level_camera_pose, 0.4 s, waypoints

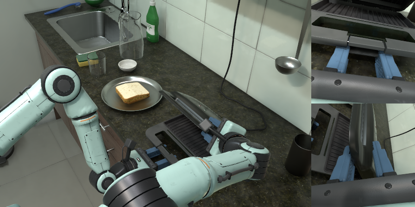R 157 585 663, -22 38 90, 45 -77 44, 34. L 43 741 712, 84 10 53, 53 0 -85, 45. Camera 1630, 0 60 80, 100 -1 0
R539646416478538590545423544034 L511685428584510553553500415045

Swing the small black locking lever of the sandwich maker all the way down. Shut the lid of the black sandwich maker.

R533656412471551581514419557034 L511686429584511553553500415044
